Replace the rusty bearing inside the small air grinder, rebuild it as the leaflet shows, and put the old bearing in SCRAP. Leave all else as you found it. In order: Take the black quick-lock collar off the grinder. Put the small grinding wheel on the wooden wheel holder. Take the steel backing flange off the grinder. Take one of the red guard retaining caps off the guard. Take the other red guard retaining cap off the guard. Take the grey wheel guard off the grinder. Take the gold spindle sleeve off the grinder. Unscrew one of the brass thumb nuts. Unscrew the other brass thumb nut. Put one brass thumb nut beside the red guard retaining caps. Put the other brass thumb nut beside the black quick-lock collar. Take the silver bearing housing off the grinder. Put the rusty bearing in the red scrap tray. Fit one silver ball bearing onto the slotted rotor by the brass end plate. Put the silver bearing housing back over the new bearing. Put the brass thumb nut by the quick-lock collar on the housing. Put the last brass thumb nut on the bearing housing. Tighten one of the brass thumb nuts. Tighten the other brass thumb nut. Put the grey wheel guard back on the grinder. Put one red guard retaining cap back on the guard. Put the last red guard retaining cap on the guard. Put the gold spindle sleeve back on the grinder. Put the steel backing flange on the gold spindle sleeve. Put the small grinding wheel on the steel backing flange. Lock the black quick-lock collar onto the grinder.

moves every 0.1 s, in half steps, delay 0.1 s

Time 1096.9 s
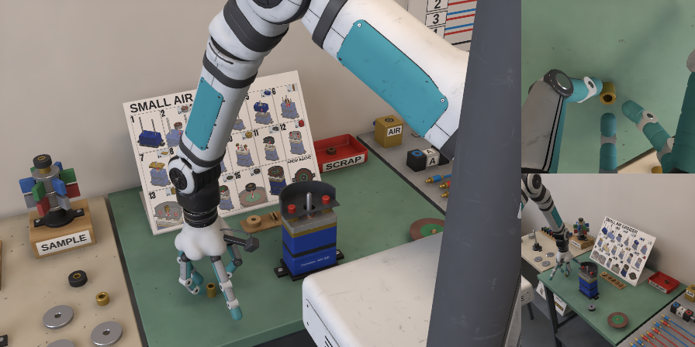C532 R465685452500600500402500481031t500476647i613463629m514519646r486519646l387463629e506536416

R504510499
hold
hold
R502498499
Rt500502500m500499500r501499500
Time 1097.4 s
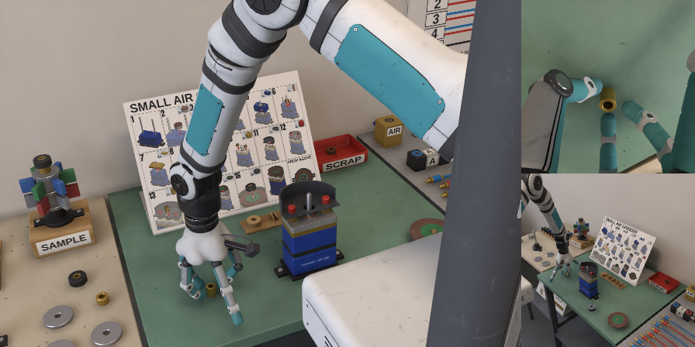C532 R465686452500600500402500481031t500476647i613463629m514519646r486519646l387463629e506537417

Rt500506500m497497500r503496500
Rt500509500m495494500r505493500
Rt500506500m494492500r506491500
Rt500506500m497496500r503496500
Rm497496500r503496500
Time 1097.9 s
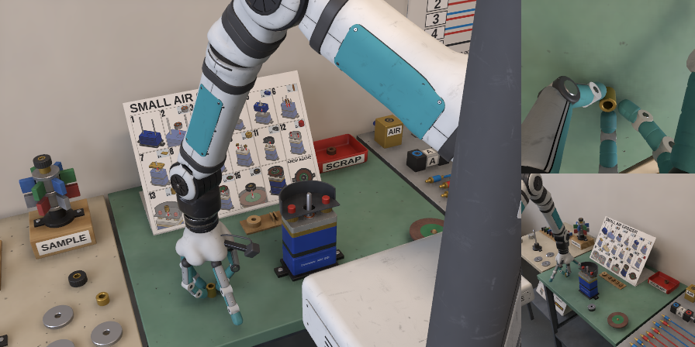C532 R465686452500600500402500481016t500484647i613463629m510513647r491513647l387463629e506537417

Rt500504498m499498499r502497498
Rt500508494i498501502m496495496r504493495l503501502
Rt500513492i494502505m494491494r507490493l506502505
Rt500513492i493502506m494491493l506502505
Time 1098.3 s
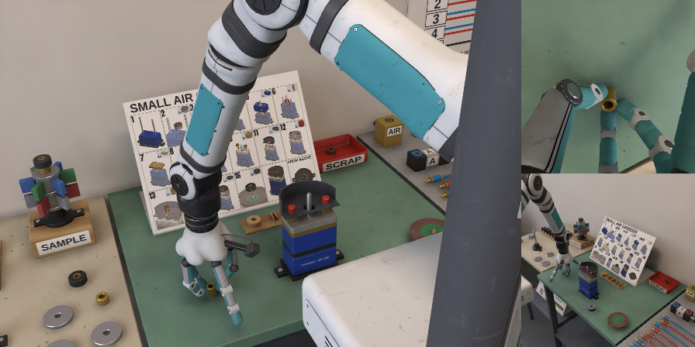C532 R465686452500600500402500481014t500486646i612464630m509512646r491512647l389464631e506537417

R502494499i494502505m494492494l506502505
R502478499i494502505l506502505
R502458499500502500500t500510495i494502505m495494496r506492495l506502505
R504430500500516500500t500508496i494502504m496495497r504493496l506502504
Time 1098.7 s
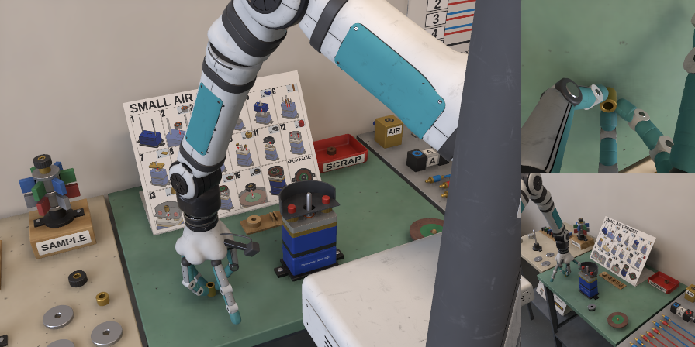C532 R465683452500600500402500481013t500486646i604466637m509512646r492512646l396466637e507534416

R507408501500530500500i495501503l506502504
R514394503500542500500t500509495r505493496l506502504
R521390504498552501500t500511494i495501503m495493496r506492495l507502504
R532392511498558501500t500512493i495502503m494492495r507491494
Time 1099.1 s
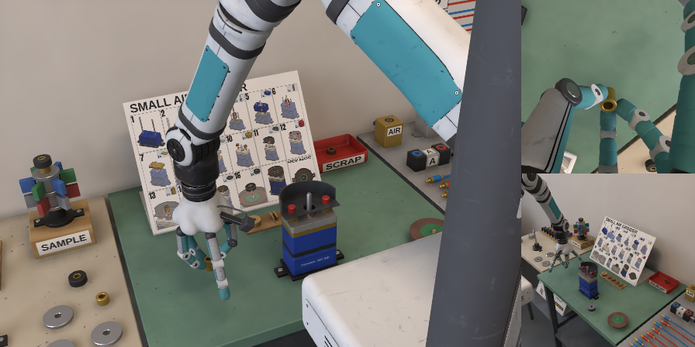C532 R466664453500600500400500506013t500486646i598468640m509512646r491512647l403468641e516520409

R546398518500560500500
R565410523499562498500i497501502l503501501
R578424529499562498500i497501501r507490493l503501501
R591444534500562500500
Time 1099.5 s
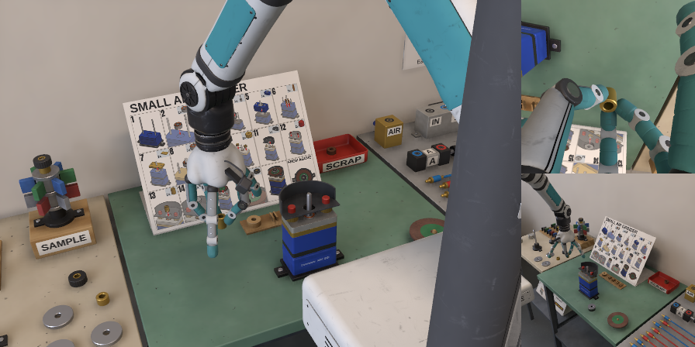C532 R477644457500600500413500549013t500486646i594469643m509512646r492512647l408470644e530508404

R602464539500562500500
R606480539499558498500i497501501l501500501
R604490540499554498500
R597500537499548498500
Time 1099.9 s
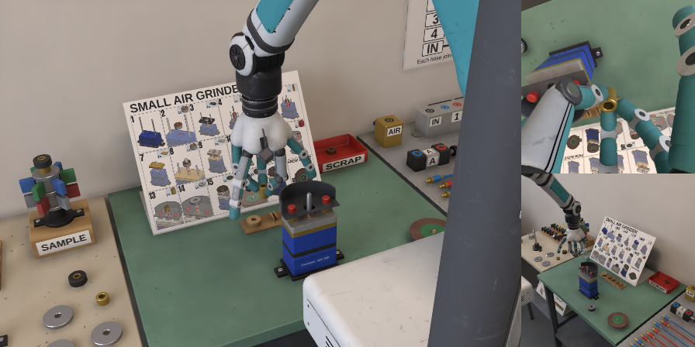C532 R498637465500600500443500582013t500486646i590471644m509512646r492512646l410471645e541504404

R584508531500538500500
R555518519502524499500
R527522509502510499500
R512514502
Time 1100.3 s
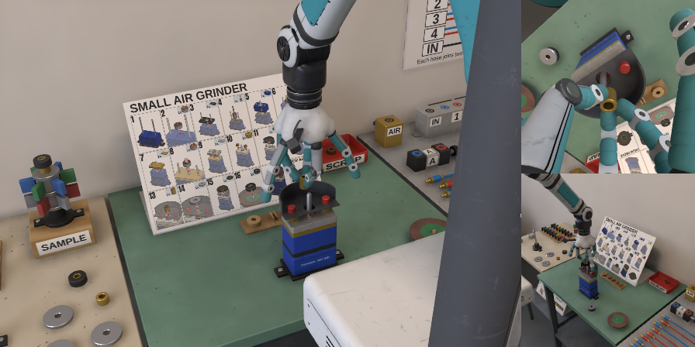C532 R513640471500600500464500593013t500486646i589471645m509512646r492512646l411471645e544504407

hold
R502498499500500500500
R501498497
hold
R502502499
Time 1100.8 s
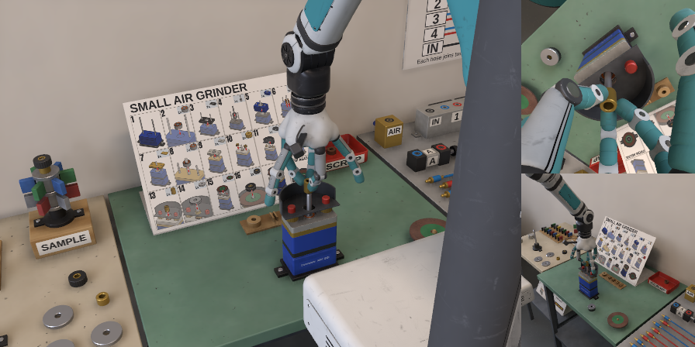C532 R514641471500600500464500593013t500486646i589471645m509512646r492512646l411471645e544505408

R502506499
R501508497
R503508497
R504506499
